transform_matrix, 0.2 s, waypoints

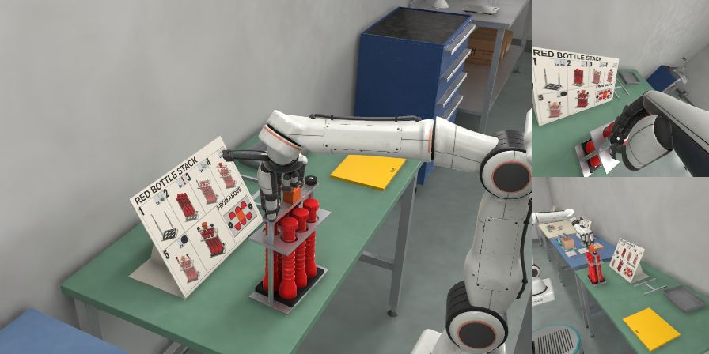R 551 19 295, 1 0 -100, 54 -84 0, 19, tips 21 46 177, 35 87 178, 8 86 177, -14 61 80, -31 60 72. Base. Camera -76 1024 1052, 47 -73 -49, -84 -54 0
matrix: 0.840 0.542 0.012 0.551 0.542 -0.840 0.005 0.019 0.013 0.002 -1.000 0.295; gripper: 0.019; thumb: 0.021 0.046 0.177; index: 0.035 0.087 0.178; middle: 0.008 0.086 0.177; ring: -0.014 0.061 0.080; little: -0.031 0.060 0.072
base: 0.000 0.000 0.000

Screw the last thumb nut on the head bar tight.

matrix: 0.977 0.213 -0.007 0.551 0.213 -0.977 0.001 0.018 -0.007 -0.002 -1.000 0.297; gripper: 0.004; thumb: 0.025 0.078 0.165; index: 0.031 0.072 0.173; middle: 0.008 0.074 0.172; little: -0.030 0.059 0.073
